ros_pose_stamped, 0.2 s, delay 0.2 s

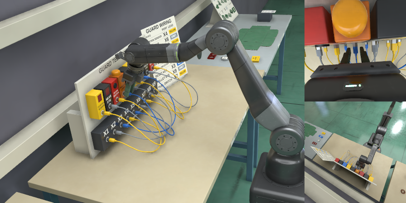R 737 -38 216, 37 0 -93, 0 -100 0, 28. Base. Camera -36 1201 914, 42 -78 -46, -90 -42 -10
pose: {position: {x: 0.7371, y: -0.0382, z: 0.2156}, orientation: {x: 0.983, y: 0.000, z: 0.186, w: 0.001}}
gripper: {position: 0.0283}
base: {forward: 0.0000, left: 0.0000, turn_left: 0.000}

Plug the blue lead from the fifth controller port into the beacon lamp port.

pose: {position: {x: 0.7227, y: -0.0375, z: 0.2293}, orientation: {x: 0.983, y: 0.000, z: 0.185, w: 0.000}}
base: {forward: -0.0001, left: 0.0000, turn_left: 0.000}
